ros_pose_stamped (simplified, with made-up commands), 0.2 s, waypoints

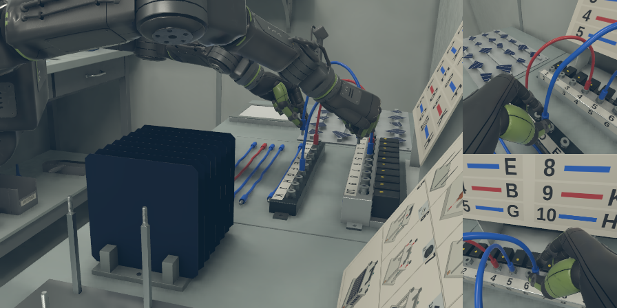R 705 -187 132, 35 51 -79, 82 -58 0, 0, tips 17 36 124, 17 57 125, 7 45 63, -11 43 56, -22 42 51. L 647 -23 113, 37 -48 -80, -83 -55 -5, 0, tips 16 -36 124, 16 -57 126, 7 -45 62, -10 -43 56, -22 -42 51. Base. Camera 212 -1072 391, 24 92 -31, 97 -25 2
right_pose: {position: {x: 0.7052, y: -0.1867, z: 0.1320}, orientation: {x: -0.840, y: -0.433, z: -0.289, w: 0.152}}
right_gripper: {position: 0.0000}
right_thumb: {thumb_x: 0.0167, thumb_y: 0.0361, thumb_z: 0.1240}
right_index: {index_x: 0.0173, index_y: 0.0566, index_z: 0.1250}
right_middle: {middle_x: 0.0068, middle_y: 0.0449, middle_z: 0.0626}
right_ring: {ring_x: -0.0105, ring_y: 0.0428, ring_z: 0.0558}
right_little: {little_x: -0.0222, little_y: 0.0422, little_z: 0.0506}
left_pose: {position: {x: 0.6470, y: -0.0230, z: 0.1126}, orientation: {x: 0.832, y: -0.455, z: 0.291, w: 0.127}}
left_gripper: {position: 0.0001}
left_thumb: {thumb_x: 0.0157, thumb_y: -0.0362, thumb_z: 0.1237}
left_index: {index_x: 0.0158, index_y: -0.0572, index_z: 0.1263}
left_middle: {middle_x: 0.0068, middle_y: -0.0454, middle_z: 0.0624}
left_ring: {ring_x: -0.0100, ring_y: -0.0431, ring_z: 0.0556}
left_little: {little_x: -0.0219, little_y: -0.0418, little_z: 0.0507}
base: {forward: 0.0000, left: 0.0000, turn_left: 0.000}

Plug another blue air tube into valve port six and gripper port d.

right_pose: {position: {x: 0.7293, y: -0.1800, z: 0.1220}, orientation: {x: -0.841, y: -0.431, z: -0.291, w: 0.148}}
right_thumb: {thumb_x: 0.0183, thumb_y: 0.0519, thumb_z: 0.1176}
right_index: {index_x: 0.0190, index_y: 0.0414, index_z: 0.1188}
right_middle: {middle_x: 0.0068, middle_y: 0.0450, middle_z: 0.0633}
right_ring: {ring_x: -0.0103, ring_y: 0.0427, ring_z: 0.0561}
right_little: {little_x: -0.0216, little_y: 0.0417, little_z: 0.0510}
left_pose: {position: {x: 0.6587, y: -0.0296, z: 0.1005}, orientation: {x: 0.861, y: -0.401, z: 0.297, w: 0.104}}
left_gripper: {position: 0.0005}
left_thumb: {thumb_x: 0.0167, thumb_y: -0.0482, thumb_z: 0.1197}
left_index: {index_x: 0.0178, index_y: -0.0442, index_z: 0.1213}
left_middle: {middle_x: 0.0067, middle_y: -0.0454, middle_z: 0.0629}
left_ring: {ring_x: -0.0102, ring_y: -0.0434, ring_z: 0.0554}
left_little: {little_x: -0.0215, little_y: -0.0418, little_z: 0.0507}
base: {forward: 0.0002, left: 0.0001, turn_left: 0.000}
